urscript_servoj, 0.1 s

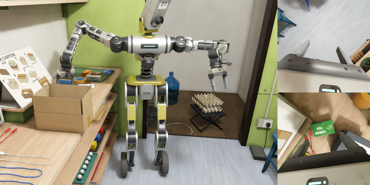R joints 54 128 -93 116 81 -64 132, 84 -592 98, -23 -20 -95, -66 75 0, 101. L joints 46 86 -45 124 67 -80 63, 407 399 179, 38 17 -91, 42 -91 1, 90. Torso joints 439. Base. Camera 1659 -185 675, -92 7 -38, 7 100 1
servoj([0.9434, 2.2324, -1.6160, 2.0196, 1.4152, -1.1116, 2.3060]) # right
rq_move(20) # right
servoj([0.8005, 1.5091, -0.7915, 2.1630, 1.1613, -1.3907, 1.0995]) # left
rq_move(46) # left
set_torso([0.439])
set_base([0.000, 0.000, 0.0000])

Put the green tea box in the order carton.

servoj([0.9427, 2.2221, -1.6306, 2.0116, 1.4081, -1.0977, 2.3103]) # right
set_base([0.000, 0.000, -0.0004])
